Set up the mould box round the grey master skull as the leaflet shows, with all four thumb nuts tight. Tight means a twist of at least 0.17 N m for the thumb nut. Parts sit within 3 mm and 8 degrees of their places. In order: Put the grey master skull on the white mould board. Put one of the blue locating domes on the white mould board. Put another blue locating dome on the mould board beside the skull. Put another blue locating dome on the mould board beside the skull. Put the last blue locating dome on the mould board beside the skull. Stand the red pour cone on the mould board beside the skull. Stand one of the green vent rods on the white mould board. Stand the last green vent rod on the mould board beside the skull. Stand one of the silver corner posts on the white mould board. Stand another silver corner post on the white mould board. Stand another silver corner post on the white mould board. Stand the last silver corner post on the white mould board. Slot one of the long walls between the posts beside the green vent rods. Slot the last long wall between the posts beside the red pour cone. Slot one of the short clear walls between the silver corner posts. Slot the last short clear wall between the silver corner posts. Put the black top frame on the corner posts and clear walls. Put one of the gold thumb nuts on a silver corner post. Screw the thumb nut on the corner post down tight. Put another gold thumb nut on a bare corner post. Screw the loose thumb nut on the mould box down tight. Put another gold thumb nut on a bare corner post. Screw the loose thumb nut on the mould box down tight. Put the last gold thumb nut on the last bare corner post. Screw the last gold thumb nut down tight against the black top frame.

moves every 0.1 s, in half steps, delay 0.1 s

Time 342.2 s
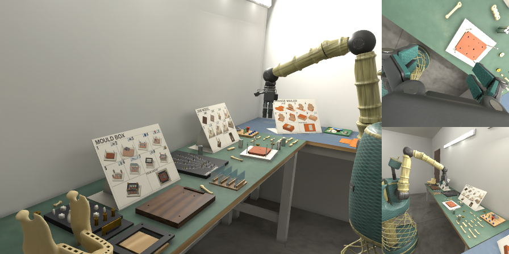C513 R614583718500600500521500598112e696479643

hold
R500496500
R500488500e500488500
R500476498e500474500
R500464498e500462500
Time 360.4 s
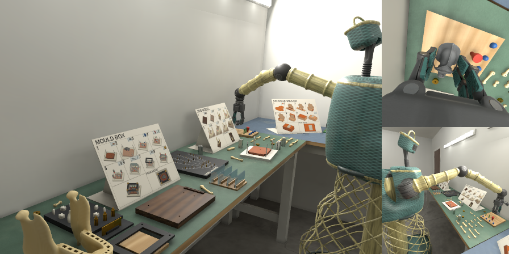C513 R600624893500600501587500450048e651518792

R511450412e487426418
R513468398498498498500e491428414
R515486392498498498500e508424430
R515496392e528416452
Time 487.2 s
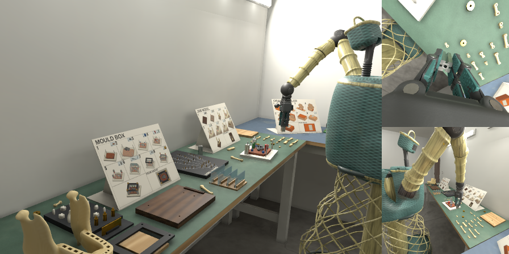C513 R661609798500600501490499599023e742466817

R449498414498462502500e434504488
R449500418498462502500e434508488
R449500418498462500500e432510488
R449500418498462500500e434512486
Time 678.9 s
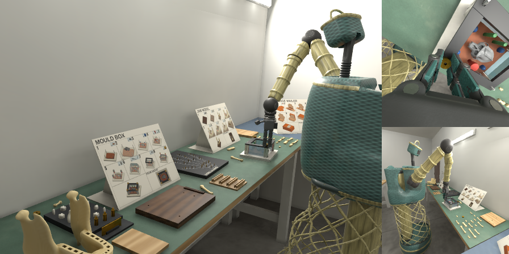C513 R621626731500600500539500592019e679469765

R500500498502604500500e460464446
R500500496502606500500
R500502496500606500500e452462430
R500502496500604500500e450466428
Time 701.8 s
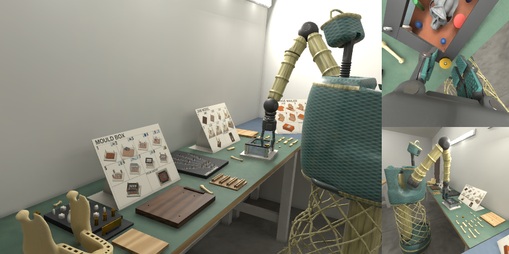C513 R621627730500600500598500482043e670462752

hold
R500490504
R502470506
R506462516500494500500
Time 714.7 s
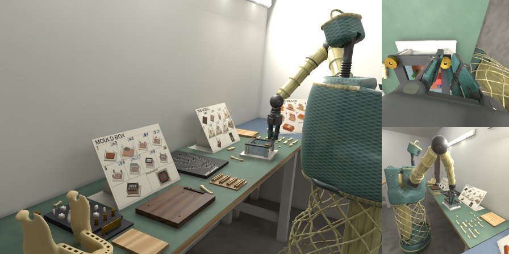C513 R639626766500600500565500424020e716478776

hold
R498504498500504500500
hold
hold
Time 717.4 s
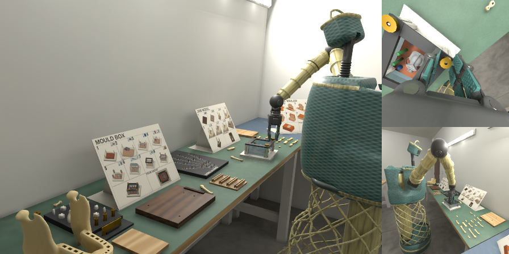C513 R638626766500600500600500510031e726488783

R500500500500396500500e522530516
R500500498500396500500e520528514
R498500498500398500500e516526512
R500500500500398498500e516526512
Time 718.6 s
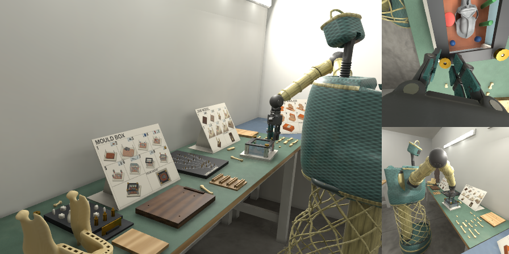C513 R638626766500600500430500571031e736502789

R500500500500396500500
R500500500500396500500e510518506
R498500500500396500500
R498500498500398500500e506514504
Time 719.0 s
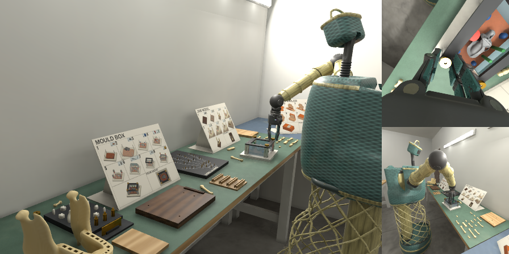C513 R638626766500600500400500501031e738505790

R500498498500398500500
R500498498500398500500e510516504
R500500500500396500500
R500502500500396500500e506514504
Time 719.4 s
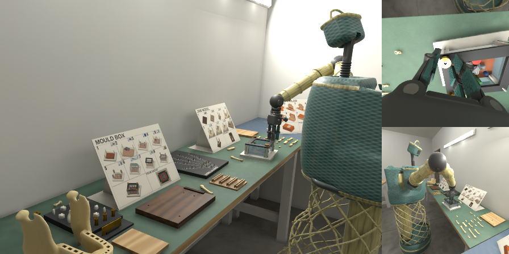C513 R638626766500600500435500424031e740509791

R500500500500398500500
R500498498500428500500e504508502
R498498498500470500500
hold
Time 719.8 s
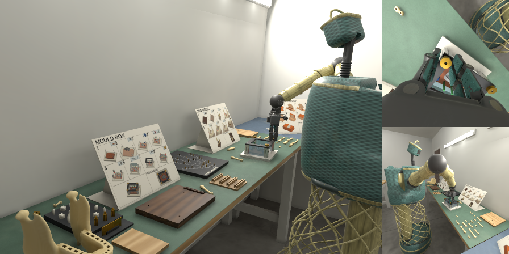C513 R638626766500600500489500401031e740510791

hold
R500500500500502500469
R500500500500510500500
R500498498500544500500e500498500
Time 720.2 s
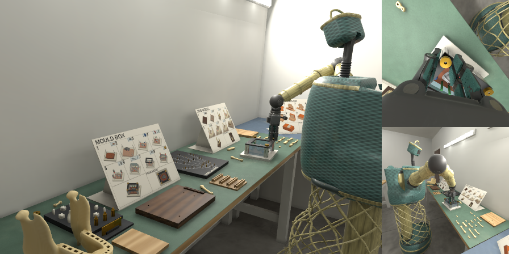C513 R638626766500600500491500400023e740510792

R500498500502580500500
R498498500500598500500e494488496
R498498500500602500500e496492496
R498498500502604500500
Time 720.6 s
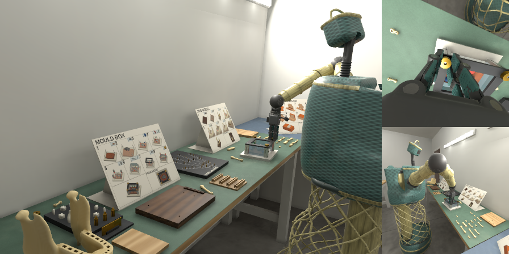C513 R638626766500600499436500423020e739509791

R498498500502604500500e492484496
R498498500502604500500
R498498500502604500500e496488498
R498498500502604500500
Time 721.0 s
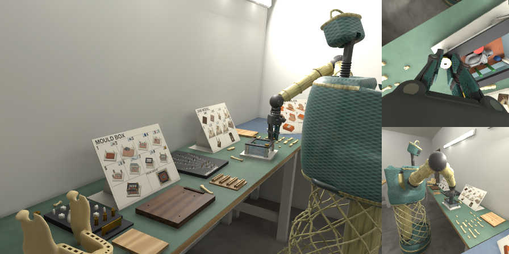C513 R638626766500600500400500490020e738506790

R498498500500604500500
R498498500500602500500e492484494
R498498498502602500500
R498498498502602500500e492486496
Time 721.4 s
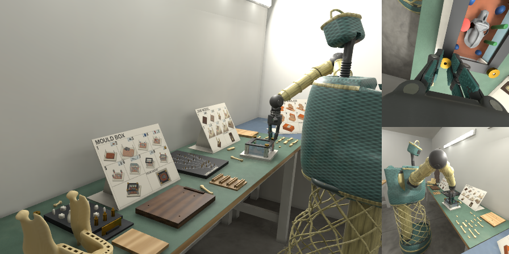C513 R638626766500600499417501556020e736503789

R498498500500602500500
R498498500500604502500e490482492
R498498498502602502500e486478490
R498498498502604500500e486478490
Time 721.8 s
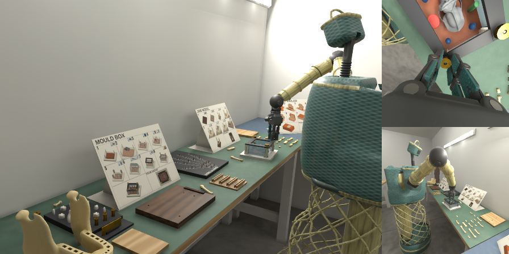C513 R638626766500600500490500599020e733498787

R498498500500604500500
R498498500500602500500e486478490
R498498498500604500500
R498498498500604500500e482474488
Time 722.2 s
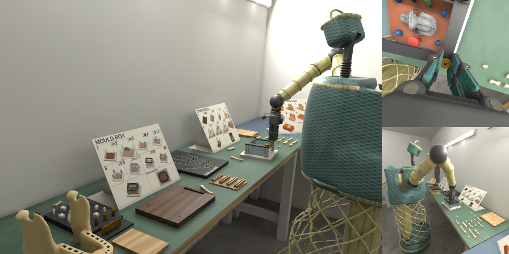C513 R638626766500600500555500583020e731495786

R498498498502604500500e482476490
R498498498502602500500
R498498498500602500500e476468484
R498498498500604500500e476470482
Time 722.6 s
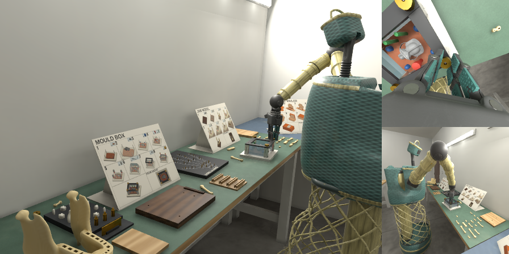C513 R639626766500600500599500511020e725487782

R498498498500602500500e472468480
R498498498500602500500e470466478
R498498498502604500500e464462476
R498500498502606500500
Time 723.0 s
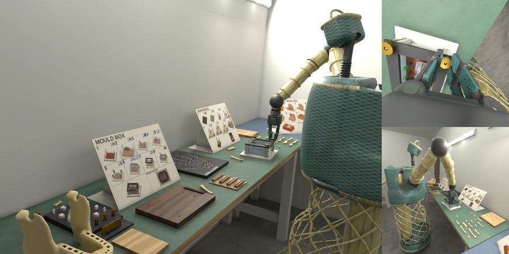C513 R639626766500600500578500437020e718480778

R498498498500576500500e470470478
R498498498500532500500
hold
hold
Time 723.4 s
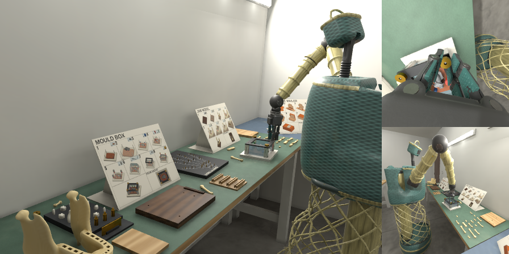C513 R639626766500600500543500410020e714476775

R498498498500498500515
R498498498500490500511
R498498498500454500500e522520516
R500500500500414500500e538536526
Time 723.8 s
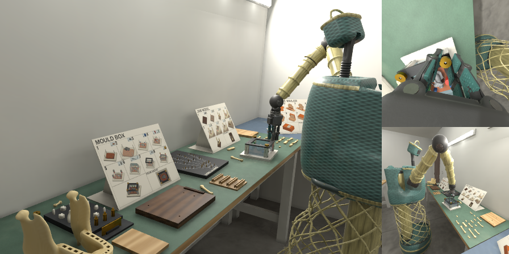C513 R638626766500600500546500411033e714476775

R502502500500398500500e540540528
R500500500500398500500
R500500498500398500500e532534522
R498498498500396500500e532536522
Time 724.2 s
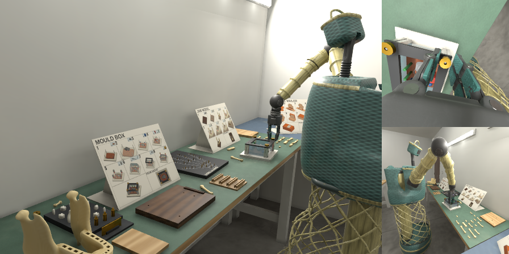C513 R638626766500600500596500471031e724485781

R500500500500396500500e526532518
R500500502500396500500e522530514
R500500498500398498500e520530514
R498500498500398498500
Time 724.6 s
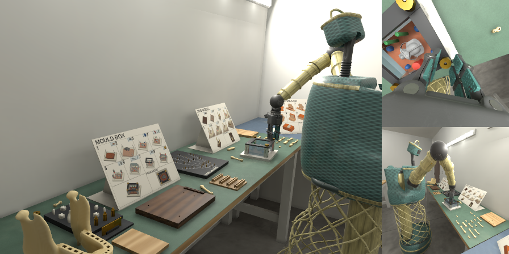C513 R638626766500600500588500548031e729492785

R500500498500396500500e518524512
R500498500500396500500e520526512
R500500500500398500500
R500500500500398500500e514522508
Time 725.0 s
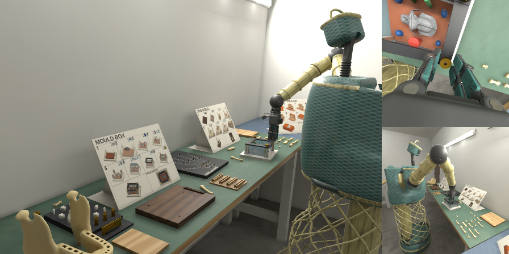C513 R638626766500600500529500596031e732497787

R498500498500396500500e516524508
R500500498500396500500e512522508
R500500500500398500500e510518508
R500498500500398500500e510516506
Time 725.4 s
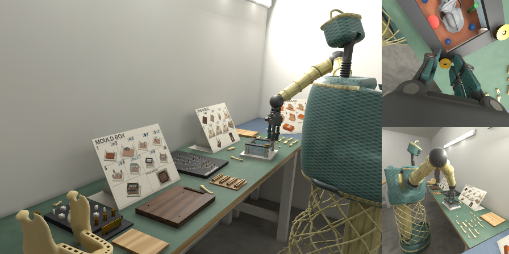C513 R638626766500600500461500592031e735501788

R500498498500398500500e510516504
R500500498500396500500e506516504
R500500498500396500500e508516506
R500500500500398500500e508514504
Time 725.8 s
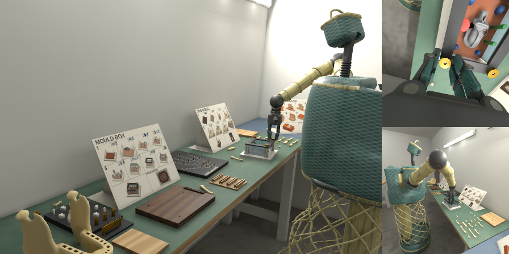C513 R638626766500600500408500538031e737504790

R500500500500398500500e508516504
R498498498500398500500e508516506
R498498498500398500500
R500500500500396500500e506512504
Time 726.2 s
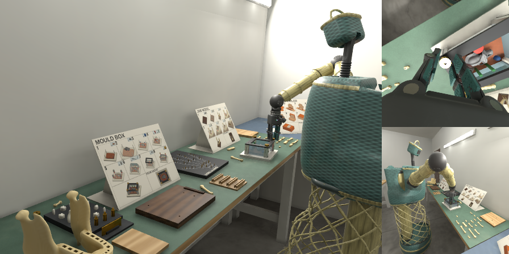C513 R638626766500600499407500462031e739508791

R500500500500396500500
R500500498500398500500e508514504
R500500498500398500500
R500500500500428500500
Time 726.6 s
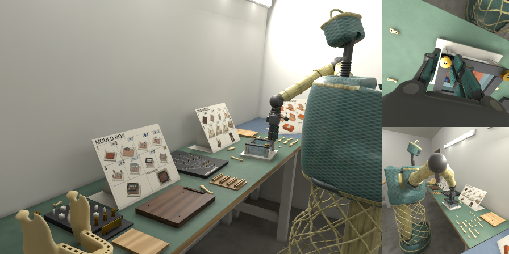C513 R638626766500600500461500408031e740510791

R498498500500470500500
R498498498500494500500
hold
R500500498500500500469
